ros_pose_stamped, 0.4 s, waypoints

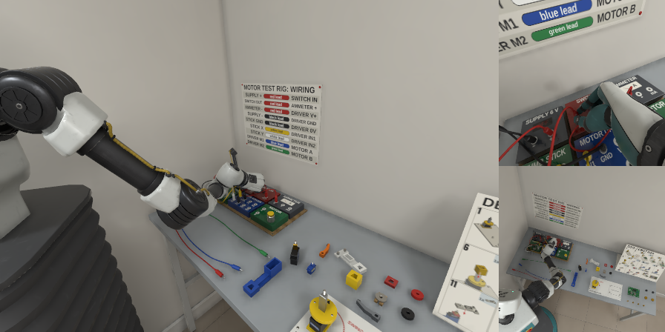R 471 -604 71, 71 0 -71, -6 -100 -6, 0, tips 15 35 126, 16 54 126, 7 45 64, -10 43 57, -22 41 52. Base. Camera -463 -476 580, 91 -11 -41, -15 -99 -7
pose: {position: {x: 0.4708, y: -0.6040, z: 0.0709}, orientation: {x: -0.923, y: 0.039, z: -0.383, w: 0.017}}
gripper: {position: 0.0000}
thumb: {thumb_x: 0.0151, thumb_y: 0.0352, thumb_z: 0.1256}
index: {index_x: 0.0161, index_y: 0.0544, index_z: 0.1264}
middle: {middle_x: 0.0067, middle_y: 0.0447, middle_z: 0.0641}
ring: {ring_x: -0.0098, ring_y: 0.0427, ring_z: 0.0569}
little: {little_x: -0.0218, little_y: 0.0414, little_z: 0.0519}
base: {forward: 0.0000, left: 0.0000, turn_left: 0.000}

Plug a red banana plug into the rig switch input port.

pose: {position: {x: 0.4701, y: -0.6034, z: 0.0726}, orientation: {x: -0.908, y: 0.044, z: -0.417, w: 0.019}}
thumb: {thumb_x: 0.0158, thumb_y: 0.0457, thumb_z: 0.1226}
index: {index_x: 0.0181, index_y: 0.0443, index_z: 0.1234}
middle: {middle_x: 0.0067, middle_y: 0.0441, middle_z: 0.0655}
ring: {ring_x: -0.0098, ring_y: 0.0422, ring_z: 0.0581}
little: {little_x: -0.0217, little_y: 0.0410, little_z: 0.0530}
base: {forward: -0.0001, left: 0.0001, turn_left: 0.000}
